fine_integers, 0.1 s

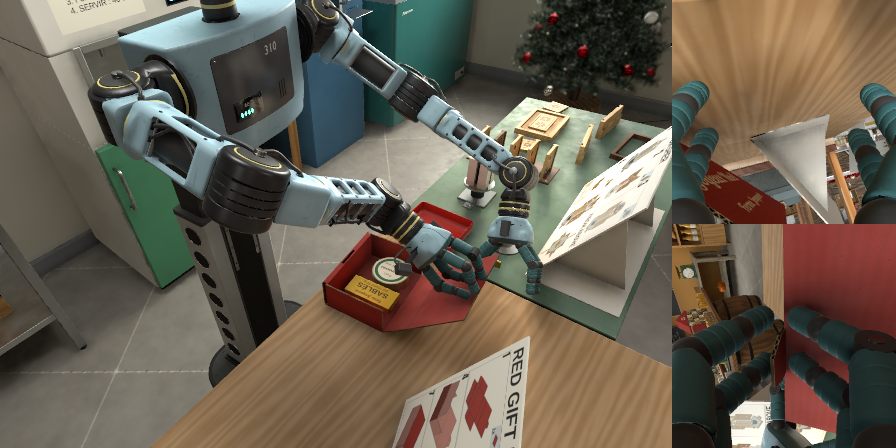R 580 -11 975, 86 2 -50, -50 -1 -86, 8, tips 19 -14 130, 19 10 130, -19 11 130, -19 -13 131. L 612 109 885, 21 -64 -74, 97 2 26, 98, tips 18 58 131, 19 -57 131, -19 -57 131, -19 57 131. Base. Camera 718 -563 1578, -47 60 -65, 82 57 -6
58002,-1146,97479,-15989,15661,-8999,785,1900,-1390,13038,1857,1015,12995,-1857,1107,13019,-1857,-1300,13052,61174,10904,88474,17875,16648,-3892,9830,1812,5765,13081,1857,-5685,13110,-1857,-5743,13102,-1857,5669,13130,0,0,0

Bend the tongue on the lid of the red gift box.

56343,-1127,99542,-16733,16366,-8322,3194,1900,-2351,13127,1857,2331,13102,-1857,2623,13071,-1857,-2775,13113,61170,10903,88481,17873,16645,-3896,9829,1817,5781,13078,1857,-5714,13104,-1857,-5850,13067,-1857,5700,13123,-5,9,1
